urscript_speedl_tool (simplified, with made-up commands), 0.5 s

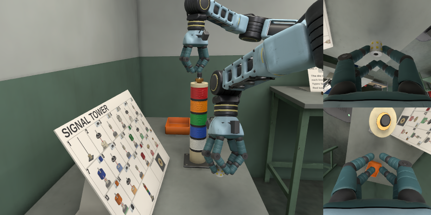R 117 76 842, -4 100 0, -96 -3 -27, 9, tips 18 -13 131, 19 12 131, -19 12 131, -19 -12 131. L 155 301 520, -5 94 -33, 95 15 28, 20, tips 19 16 130, 19 -20 131, -19 -6 127, -19 6 127. Base. Camera 407, 0 25 97, 100 2 0

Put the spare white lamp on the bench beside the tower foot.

right: speedl(in_tool([0.030, 0.006, -0.013, 0.02, 0.00, 0.00]), a=5)
right: rq_move(187)
right: set_thumb([0.000, 0.000, 0.000])
right: set_index([0.000, 0.000, 0.000])
right: set_middle([0.000, 0.000, 0.000])
right: set_ring([0.000, 0.000, 0.000])
left: speedl(in_tool([0.065, 0.110, -0.038, -0.35, 0.18, -1.29]), a=5)
left: rq_move(244)
left: set_thumb([0.000, 0.000, 0.000])
left: set_index([0.000, 0.000, 0.000])
left: set_middle([0.000, 0.000, 0.000])
left: set_ring([0.000, 0.000, 0.000])
set_base([0.000, 0.000, 0.000])
